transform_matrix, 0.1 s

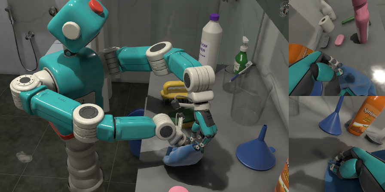R 428 183 8, -12 44 -89, 96 28 1, 0, tips 11 26 80, 11 37 81, 4 29 44, -6 27 39, -14 26 36. L 488 84 152, -19 -27 -94, -98 0 20, 0, tips 8 -26 81, 11 -36 82, 4 -30 42, -6 -28 37, -14 -28 34. Camera 789 -336 654, -62 53 -58, 65 76 1
right matrix: -0.251 0.960 -0.123 0.428 0.854 0.279 0.439 0.183 0.456 0.005 -0.890 0.008; gripper: 0.000; thumb: 0.011 0.026 0.080; index: 0.011 0.037 0.081; middle: 0.004 0.029 0.044; ring: -0.006 0.027 0.039; little: -0.014 0.026 0.036
left matrix: 0.050 -0.980 -0.191 0.488 -0.962 0.005 -0.275 0.084 0.270 0.197 -0.942 0.152; gripper: 0.000; thumb: 0.008 -0.026 0.081; index: 0.011 -0.036 0.082; middle: 0.004 -0.030 0.042; ring: -0.006 -0.028 0.037; little: -0.014 -0.028 0.034

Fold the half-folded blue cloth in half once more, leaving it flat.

right matrix: -0.251 0.960 -0.123 0.428 0.854 0.280 0.438 0.183 0.455 0.005 -0.890 0.006; thumb: 0.010 0.024 0.081; index: 0.010 0.038 0.082; middle: 0.004 0.029 0.045; ring: -0.006 0.028 0.040; little: -0.014 0.026 0.037
left matrix: 0.050 -0.980 -0.191 0.487 -0.962 0.005 -0.275 0.084 0.270 0.197 -0.942 0.152; thumb: 0.012 -0.039 0.076; index: 0.012 -0.026 0.077
